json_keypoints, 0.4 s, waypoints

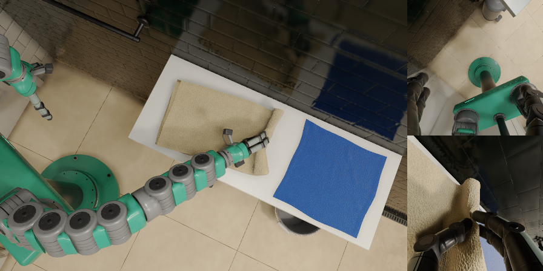R 814 -596 1088, 91 -25 -32, 19 -44 88, 0, tips 0 -12 145, 12 3 147, -12 6 147. L 433 -51 1248, 0 0 -100, -50 -86 0, 126, tips 0 75 145, 12 -74 147, -12 -74 147. Camera 525 -603 2175, 14 14 -98, 69 -72 0
{"right": {"points": [704.4, -566.3, 1126.1, 812.2, -592.0, 1079.0, 816.0, -600.8, 1096.6], "thumb": [0.0, -11.6, 145.1], "index": [11.5, 3.4, 146.7], "middle": [-11.5, 5.7, 147.0]}, "left": {"points": [433.4, -51.1, 1367.9, 396.5, -114.2, 1248.0, 470.0, 12.1, 1247.9], "thumb": [0.0, 75.2, 145.4], "index": [11.5, -74.1, 146.5], "middle": [-11.5, -74.1, 146.5]}}

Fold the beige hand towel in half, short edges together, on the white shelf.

{"right": {"points": [674.4, -500.0, 1120.6, 785.7, -531.8, 1087.4, 788.1, -537.3, 1106.5], "thumb": [0.0, 13.5, 131.2], "index": [11.5, -16.3, 136.0], "middle": [-11.5, -14.3, 135.7]}, "left": {"points": [433.3, -50.8, 1367.9, 396.5, -113.9, 1247.9, 470.0, 12.3, 1247.9]}}
